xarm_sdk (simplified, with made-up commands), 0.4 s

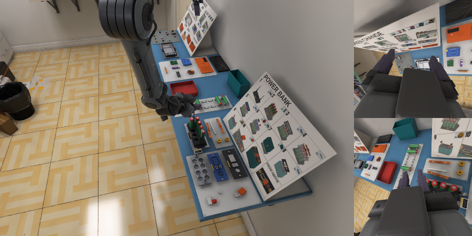R 130 -342 971, 66 51 -55, 45 -86 -25, 25. L 324 329 1114, 20 30 -93, -41 -84 -35, 94. Base. Camera -84 -1002 1622, 14 67 -73, 98 -20 0
right.set_servo_cartesian([130.1, -341.9, 971.5, -155.5, -52.5, 7.9])
right.set_gripper_position(229)
left.set_servo_cartesian([324.5, 329.2, 1113.9, -159.2, -2.8, -27.0])
left.set_gripper_position(850)
base.move(0.0, 0.0, 0.0)

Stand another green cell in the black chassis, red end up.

right.set_servo_cartesian([153.1, -313.8, 971.1, -147.4, -33.2, -19.8])
right.set_gripper_position(223)
left.set_servo_cartesian([324.6, 329.2, 1114.0, -159.2, -2.8, -27.0])
base.move(0.0, -0.1, 0.0)
